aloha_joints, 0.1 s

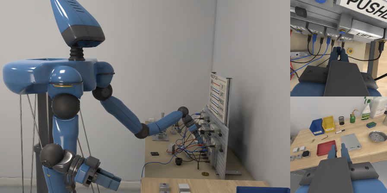R joints 72 9 139 70 -103 -32, 377 -468 348, 92 13 -37, 14 -99 0, 19. L joints 40 38 75 21 -87 -22, 631 578 180, 55 1 -83, 20 -97 13, 14. Torso joints 671. Base. Camera 636 -1305 785, -20 97 -17, 98 21 3
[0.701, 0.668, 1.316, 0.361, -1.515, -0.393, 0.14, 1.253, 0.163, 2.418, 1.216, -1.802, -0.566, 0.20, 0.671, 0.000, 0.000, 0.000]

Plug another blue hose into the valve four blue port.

[0.702, 0.668, 1.317, 0.362, -1.515, -0.392, 0.00, 1.253, 0.163, 2.418, 1.216, -1.802, -0.566, 0.20, 0.671, 0.000, 0.000, 0.000]
